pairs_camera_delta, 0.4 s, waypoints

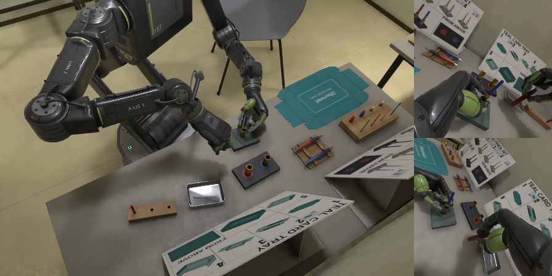R 31 17 917, 2 57 82, 93 29 -23, 5, tips 15 34 124, 23 53 125, 6 56 125, -10 42 56, -22 42 51. L 126 -36 1020, -57 80 -16, -80 -51 31, 7, tips 15 -31 124, 15 -62 126, 7 -44 74, -10 -41 65, -22 -39 60. Base. Camera 1640, 3 -54 -84

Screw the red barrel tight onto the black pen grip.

R: position x=+0 y=-7 z=-10 rotation rx=-0.1 ry=+0.2 rz=-0.1 grip=-5 thumb thumb_x=-1 thumb_y=+8 thumb_z=-2 index index_x=+0 index_y=-2 index_z=+0 middle middle_x=-1 middle_y=-7 middle_z=-3 ring ring_x=+0 ring_y=+1 ring_z=+0 little little_x=+0 little_y=+0 little_z=+0 | L: position x=+0 y=-1 z=-3 rotation rx=-0.3 ry=+0.0 rz=+0.0 grip=+1 thumb thumb_x=+0 thumb_y=+0 thumb_z=+0 index index_x=+0 index_y=+1 index_z=+0 middle middle_x=+0 middle_y=+0 middle_z=+0 ring ring_x=+0 ring_y=+0 ring_z=-1 little little_x=+0 little_y=+0 little_z=+0 | base forward=+0 left=+0 turn_left=+0.1
